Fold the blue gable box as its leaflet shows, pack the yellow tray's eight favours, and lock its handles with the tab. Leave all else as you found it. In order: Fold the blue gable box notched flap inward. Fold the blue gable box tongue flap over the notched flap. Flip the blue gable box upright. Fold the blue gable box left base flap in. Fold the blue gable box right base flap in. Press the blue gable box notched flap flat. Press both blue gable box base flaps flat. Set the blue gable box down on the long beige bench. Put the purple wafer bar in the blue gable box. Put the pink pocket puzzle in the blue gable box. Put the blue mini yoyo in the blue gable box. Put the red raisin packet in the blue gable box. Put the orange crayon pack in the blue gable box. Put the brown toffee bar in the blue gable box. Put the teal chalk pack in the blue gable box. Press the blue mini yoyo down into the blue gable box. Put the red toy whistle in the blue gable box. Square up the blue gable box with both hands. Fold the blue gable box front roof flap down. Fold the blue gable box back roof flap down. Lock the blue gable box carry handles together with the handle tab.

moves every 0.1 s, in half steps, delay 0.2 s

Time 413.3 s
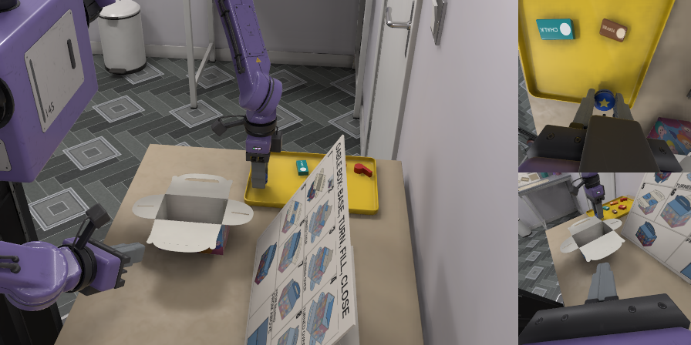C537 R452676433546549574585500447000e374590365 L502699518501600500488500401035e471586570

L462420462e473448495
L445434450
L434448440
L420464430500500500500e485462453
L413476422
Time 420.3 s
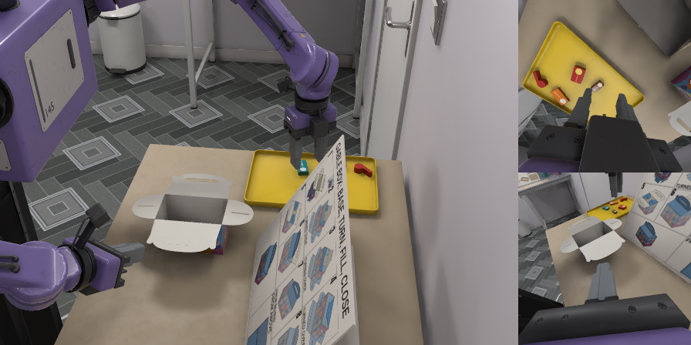C537 R452676432546550574585500447000e374590365 L532686511500600499406500465045e476603566

L543554520499520498500
L528554511499514498500
L515546505501508497500
L506534501
L501520502
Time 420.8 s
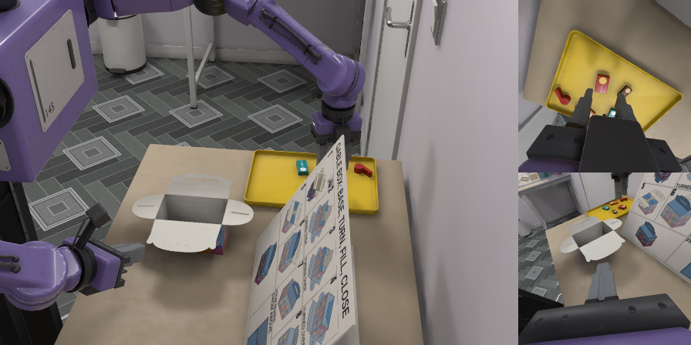C537 R452676433546550574585500447000e374590365 L543696516500600499402500480042e478613561

L500510500
hold
hold
hold
L500510500500500500503
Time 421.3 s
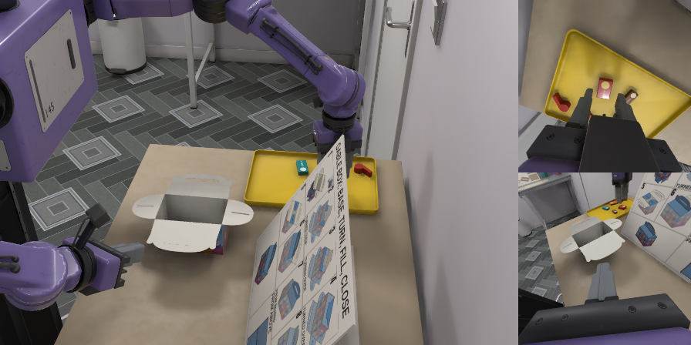C537 R452676433546550574585500447000e374590365 L543700516501600499402501481042e478614561

L500522500500500500497
L500536500500500500497
L500542500500498500500
L500538500
L500530500500498500497
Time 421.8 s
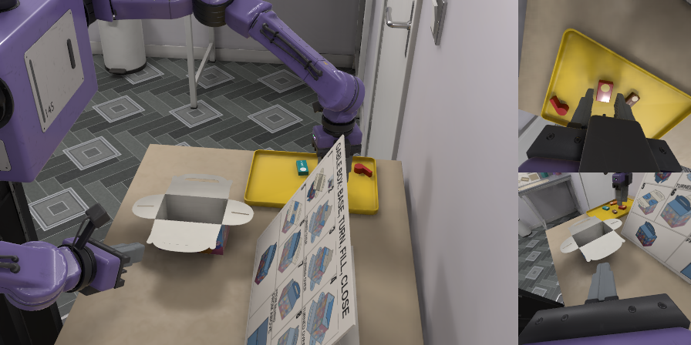C537 R452676433546550574585500447000e374590365 L543704516501600499402501481042e478617559

L500518500
hold
hold
hold
L500500500500500500497
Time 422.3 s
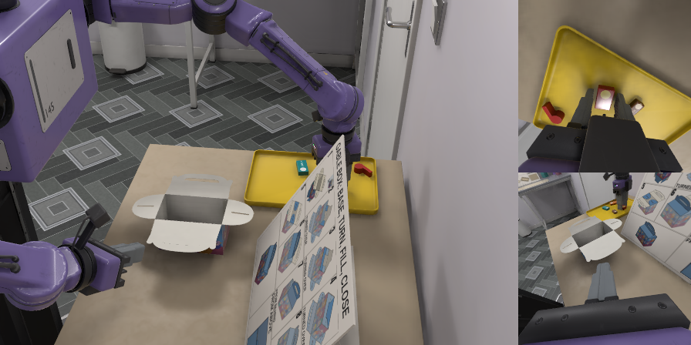C537 R452676432546550574585500447000e374590365 L543708516501600499402501480039e478619558

hold
L500500500500500500497
hold
L500500500500500500497
hold
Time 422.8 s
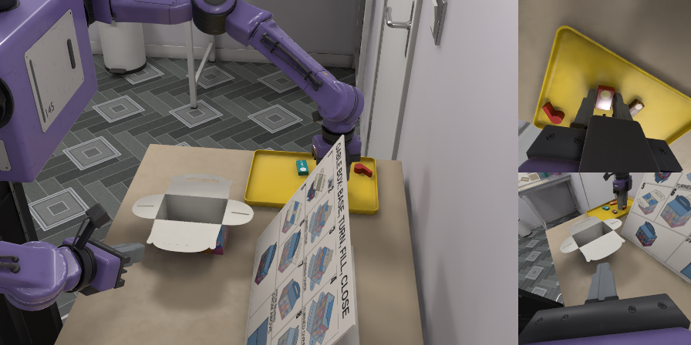C537 R452676432546550574585500447000e374590365 L543708516501600499402501480033e478619558

L498500501500500500497
hold
L500500500500500500497
hold
L500500500
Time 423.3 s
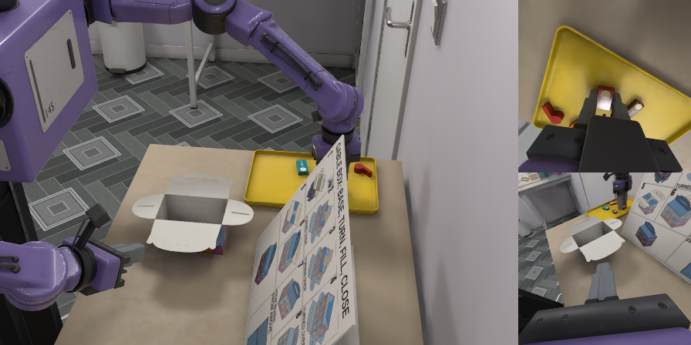C537 R452676432546550574585500447000e374590365 L543708516501600499402501480028e478619558

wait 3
L500486500
L500470500e500486512
L499446498
L493428497500502500500
L486412492500504500500
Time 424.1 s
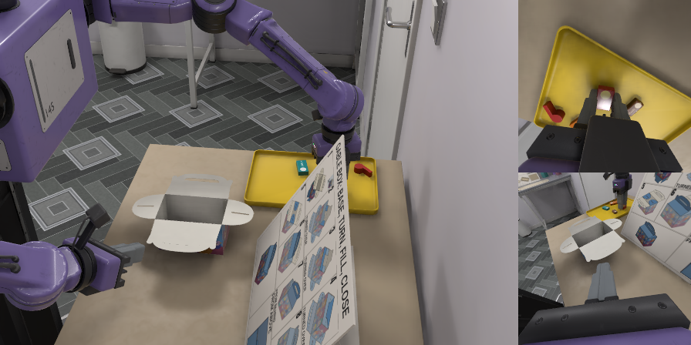C537 R452676432546550574585500447000e374590365 L543706516501600499402501480028e478617559

L473406484500508500500e494440532
L458410474500510500500
L442422464501512502500
L421438453501512502500
L405454444499514503500
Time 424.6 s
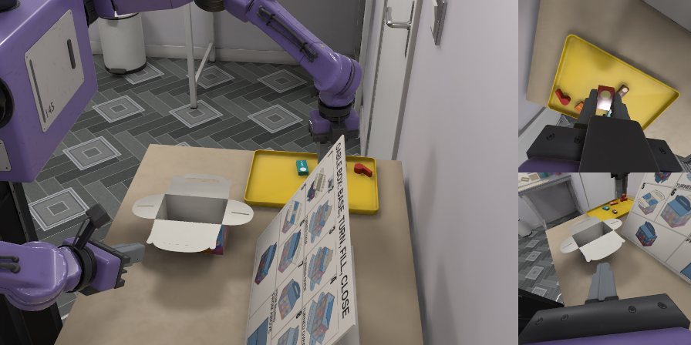C537 R452676433546549574585500447000e374590365 L539689513502600499401501484028e477605565

L392472438499516503500e490458514
L387484434499518503500
L384494431500518500500
L384498431500518500500e496476486
L382500433500518500500
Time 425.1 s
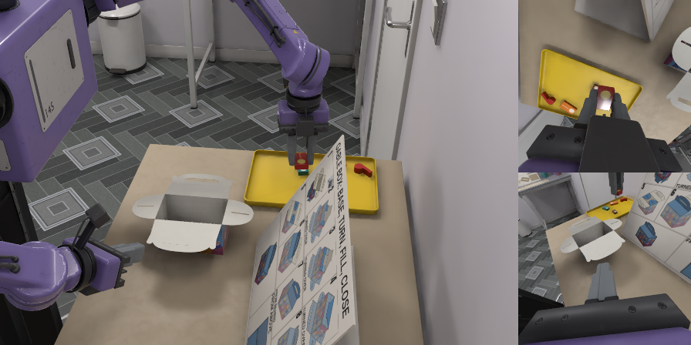C537 R452676432546549574585500447000e374590365 L519681501501600499400501495028e475596567

L381500431499516503500
L384500431499516503500e499482461
L387504434499514503500
L398508439500512500500
L409512446500508500500e501494452
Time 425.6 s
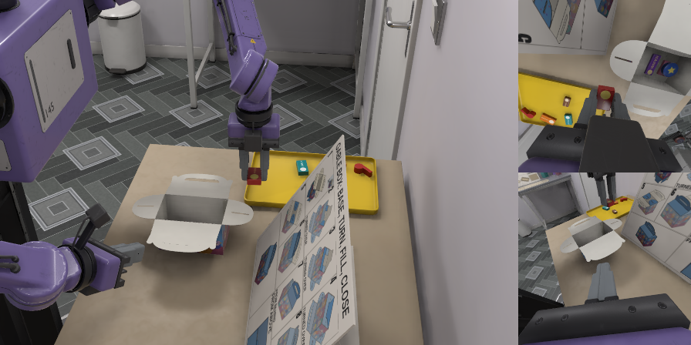C537 R452676433546550574585500447000e374590365 L493681486501600499400501508028e474591561

L425518455500506500500
L440524465
L460526478
L475526487
L490518495
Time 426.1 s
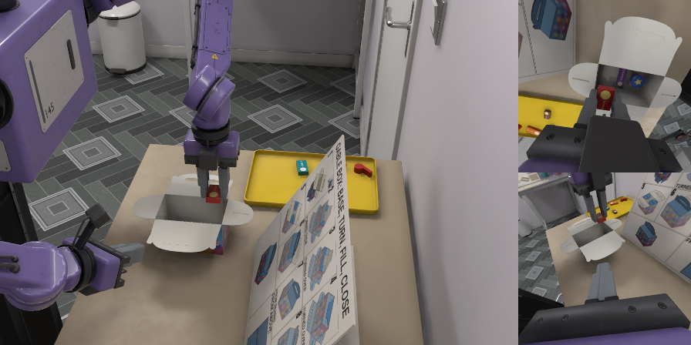C537 R452676432546549574585500447000e374590365 L479684477501600499401501512028e474591552

hold
hold
hold
hold
L500510500
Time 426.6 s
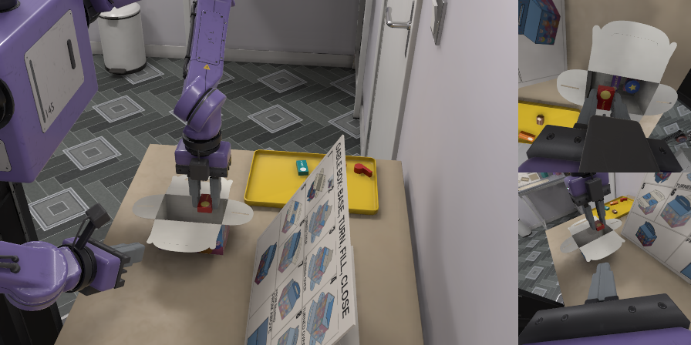C537 R452676432546550574585500447000e374590365 L477687476501600499401501512028e474592551

L500524500
L500544500
L502560499e510538486
L500570500
L500570500
L498564501
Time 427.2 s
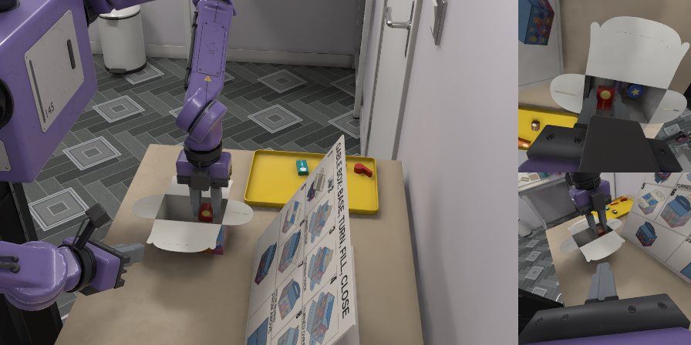C537 R452676432546550574585500447000e374590365 L477697476501600499401501512028e476597548

L498554501
L498540501
L500528500e503522498
hold
L501506502500500500506
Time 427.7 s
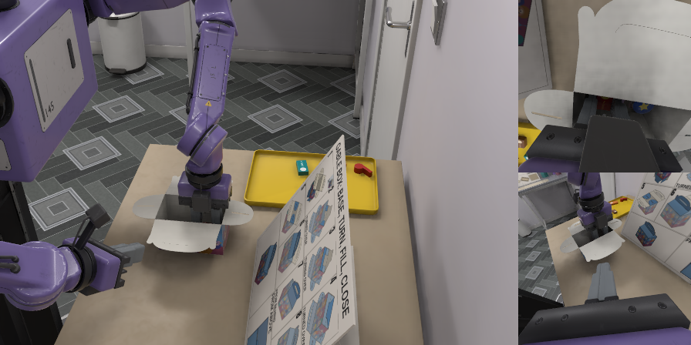C537 R452676432546550574585500447000e374590365 L477706476501600499401501512028e477603546

L500502500
hold
L500500500
hold
hold
hold
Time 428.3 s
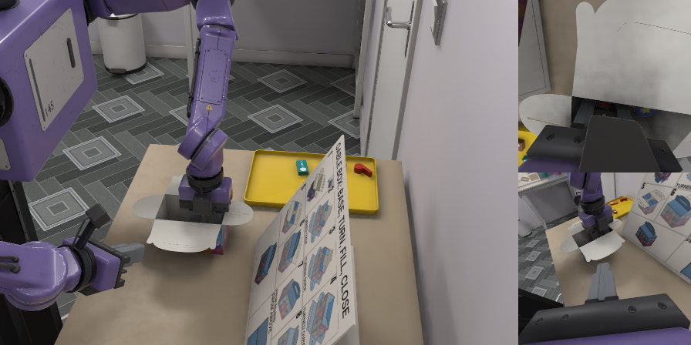C537 R452676432546550574585500447000e374590365 L477707476501600499401501512034e477604546

hold
L500488500
L500474500
L500452500
L500436500
L500428500e493458519
L500428500
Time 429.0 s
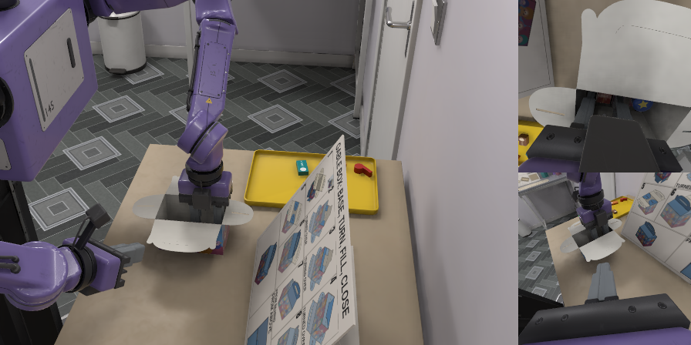C537 R452676432546549574585500447000e374590365 L477701476501600499401501512034e476600547

L504434502
L507442507500498500500
L519452519500494500500
L532462532501488502505e494484539
L551472548501482502500
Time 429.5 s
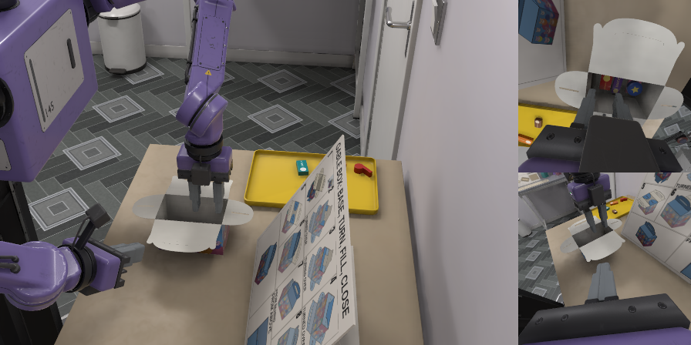C537 R452676432546549574585500447000e374590365 L478688477501600499401501511034e475592551

L567480562500474500500
L582488574500466500500
L586496580500460500500e494502563
L589500581500458500500
L589500581500456500500
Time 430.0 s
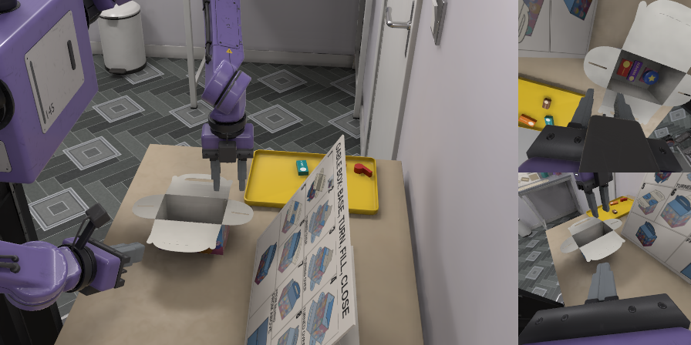C537 R452676433546549574585500447000e374590365 L493684491501600499401501489039e473590562

L587502578500456500500
L583502575500454500500
L582502574502454499500e497510533
L578502571502454499505
L579502573502454499500
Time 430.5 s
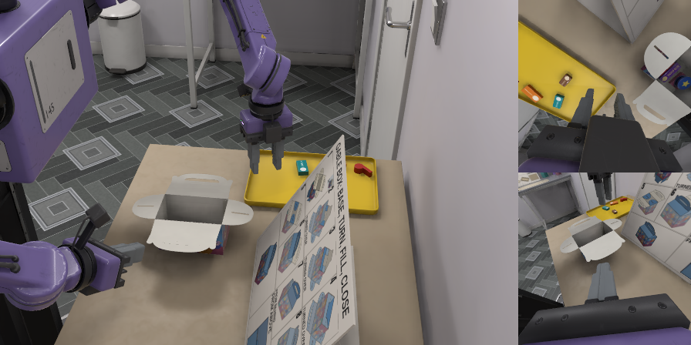C537 R452676432546549574585500447000e374590365 L511684506501600499409500459039e472591572

L577504574500456500500
L579502573500456500500
L582502574500456500500
L586504576500454500500e504524507
L590508578502456499500
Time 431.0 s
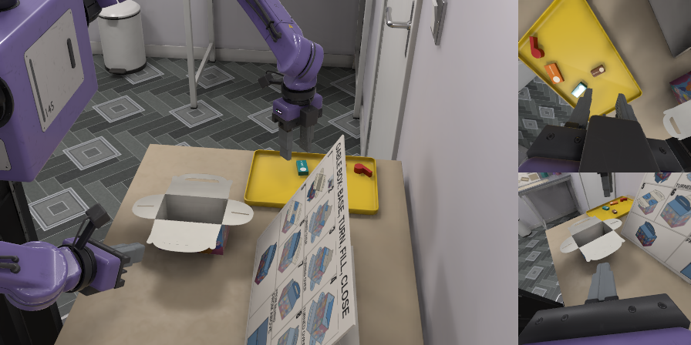C537 R452676433546550574585500447000e374590365 L525685520501600499424500435044e472594575

L585518579502460499500
L578528571502464499500
L563542559499470498500
L549550545499476498500
L534556531499482498500
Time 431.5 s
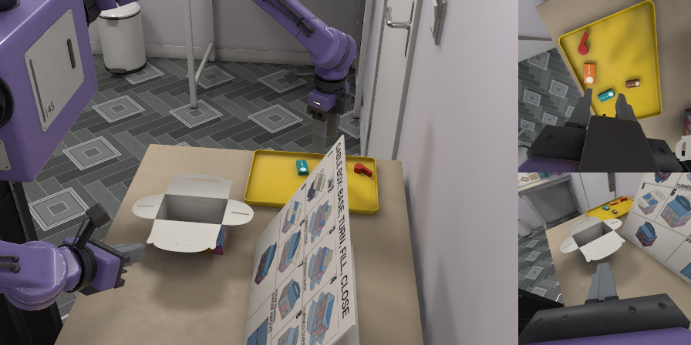C537 R452676433546550574585500447000e374590365 L543690536501600500447500415044e474601574

L522556519502488499500
L511548510
L504536502
L500522500
L500510500
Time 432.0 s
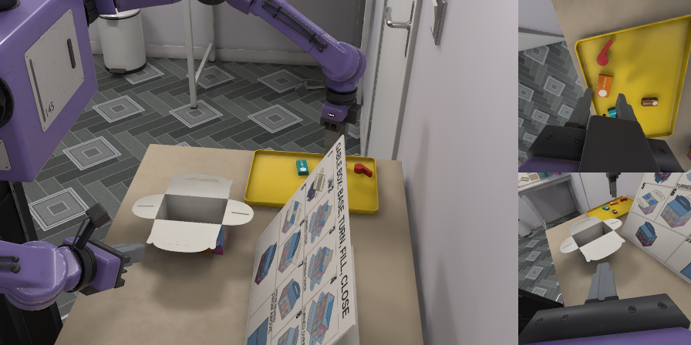C537 R452676432546550574585500447000e374590365 L546699539501600500453500412044e476609570

hold
hold
hold
L503512498500500500497e500518500
L505526497
L507538496500498500497
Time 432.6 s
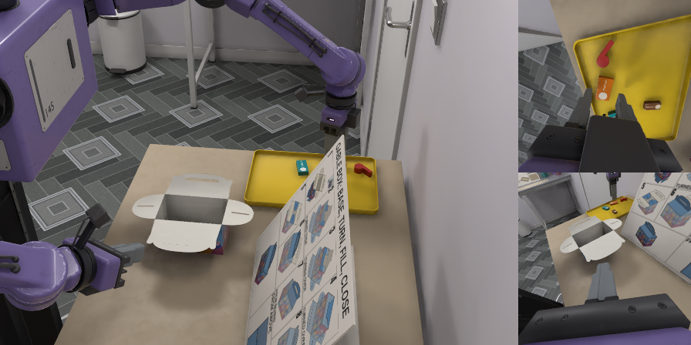C537 R452676432546550574585500447000e374590365 L546701539501600500453501412041e476610570

L510542496
L510538496
L505530497
L503518498
hold
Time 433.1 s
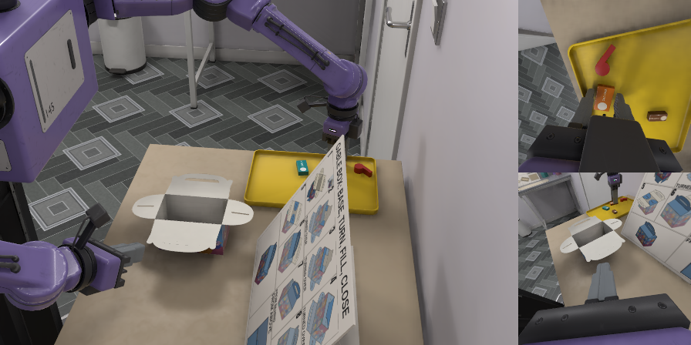C537 R452676433546550574585500447000e374590365 L548708539501600500453501412038e477617566

hold
hold
L500500500500500500497
hold
L500500500500500500497
hold
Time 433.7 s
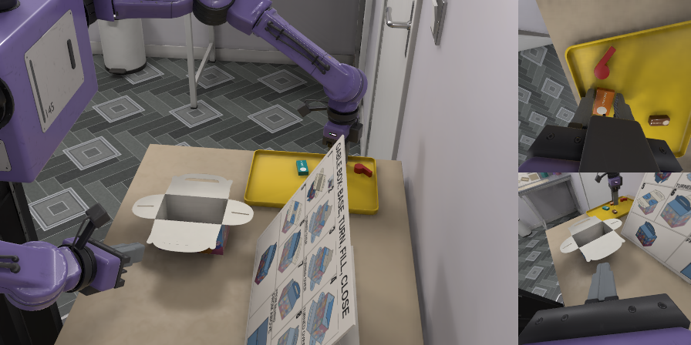C537 R452676432546550574585500447000e374590365 L548709539501600500453501412035e477618566

L500500500500500500497
hold
L500500500500500500497
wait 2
L500486500
L499472498
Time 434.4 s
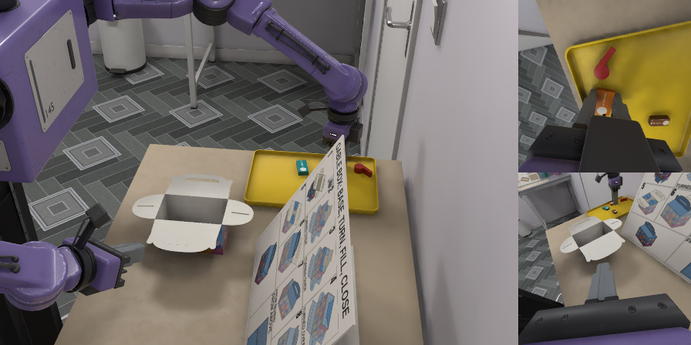C537 R452676433546550574585500447000e374590365 L548709538501600500453501412030e477618566

L497448499500502500500
L496432498500506500500
L489416493500512500500
L480408484500520500500
L467412474500524500500
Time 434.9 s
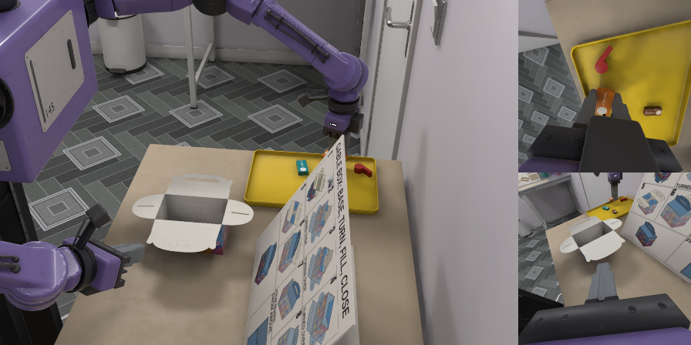C537 R452676433546549574585500447000e374590365 L548699538501600500451501413030e476610569

L457420461500528500500e483442530
L442434449500532500500
L432446437499538503500
L423462430499542503500
L415476426499544503500
